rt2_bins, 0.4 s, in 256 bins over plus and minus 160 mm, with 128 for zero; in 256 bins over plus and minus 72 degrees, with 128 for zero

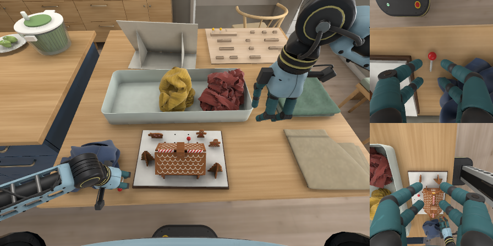R 399 -201 351, 0 1 -100, -100 0 0, 28, tips 19 -22 131, 19 22 131, -19 22 131, -19 -22 131. L 308 246 45, 15 -2 -99, 0 100 -1, 30, tips 18 23 131, 19 -23 131, -19 -23 131, -19 23 131. Base. Head 0 55. Camera 125 0 687, 57 0 -82, 0 -100 0

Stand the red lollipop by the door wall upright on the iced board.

0 128 128 128 128 128 128 191 128 128 128 128 128 128 128 128 128 128 128 128 127 127 115 128 127 125 186 128 128 128 128 128 128 128 128 128 128 128 128 128 128 128 128 128
